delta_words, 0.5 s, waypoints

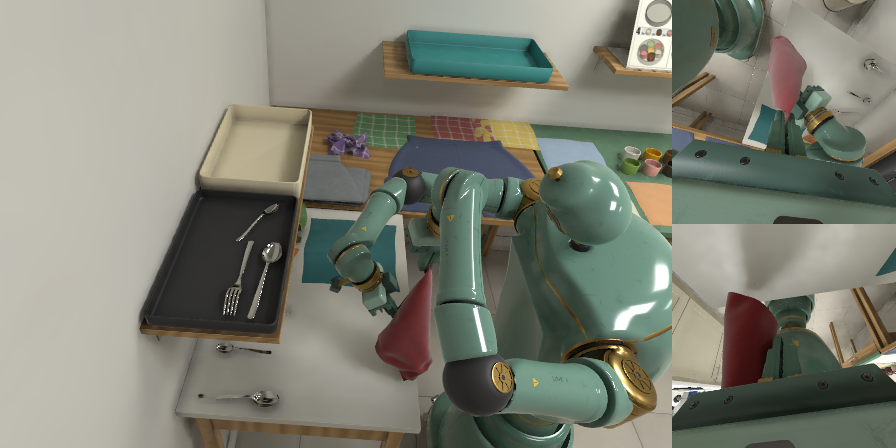R 186 872 649, 58 81 -8, 1 9 100, 2. L 212 666 617, -7 99 15, -99 -5 -15, 2. Base. Camera 1028, 4 68 73, 100 -5 0

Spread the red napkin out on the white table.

R right 2 up 12 away 18 tipaway 2 cw 11 tipleft 4 open 1 L left 4 near 14 tipaway 3 ccw 20 tipright 3 open 2 B500500500
